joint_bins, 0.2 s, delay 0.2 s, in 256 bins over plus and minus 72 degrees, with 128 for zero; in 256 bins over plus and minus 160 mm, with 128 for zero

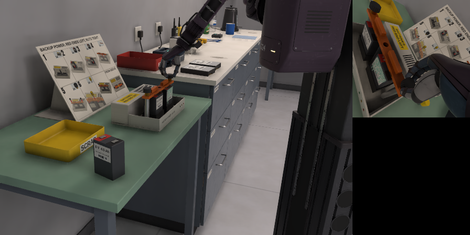R joints 18 114 -72 108 25 7 69, 292 -490 147, 0 0 -100, 100 6 0, 20, tips 15 24 104, 20 56 105, 5 57 105, -9 34 52, -18 34 47. Torso joints 745. Base. Camera 548 866 484, -19 -92 -35, -98 19 4

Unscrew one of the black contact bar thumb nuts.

118 121 145 110 101 158 123 15 128 128 128 128 128 128 128 128 128 128 128 127 128 128 127 127 128 128 128
